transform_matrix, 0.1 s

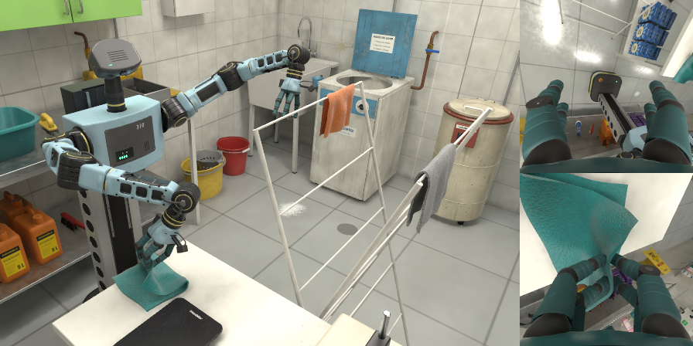R 524 -264 941, -33 -42 -85, -3 -89 45, 0, tips 18 -6 131, 19 10 132, -19 12 130, -19 -1 130. L 468 450 1155, 3 -33 -94, 22 -92 33, 112, tips 19 66 131, 19 -66 131, -19 -66 131, -19 66 131. Camera 1311 -775 1701, -54 69 -48, 78 63 2
right matrix: 0.944 -0.034 -0.327 0.524 -0.177 -0.892 -0.417 -0.264 -0.277 0.451 -0.848 0.941; gripper: 0.000; thumb: 0.018 -0.006 0.131; index: 0.019 0.010 0.132; middle: -0.019 0.012 0.130; ring: -0.019 -0.001 0.130
left matrix: 0.975 0.221 0.027 0.468 0.217 -0.918 -0.333 0.450 -0.049 0.330 -0.943 1.155; gripper: 0.112; thumb: 0.019 0.066 0.131; index: 0.019 -0.066 0.131; middle: -0.019 -0.066 0.131; ring: -0.019 0.066 0.131

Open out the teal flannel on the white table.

right matrix: 0.944 -0.035 -0.328 0.524 -0.177 -0.892 -0.417 -0.264 -0.278 0.452 -0.848 0.941; thumb: 0.018 0.008 0.124; index: 0.019 -0.011 0.121; middle: -0.019 -0.004 0.122; ring: -0.019 0.015 0.120
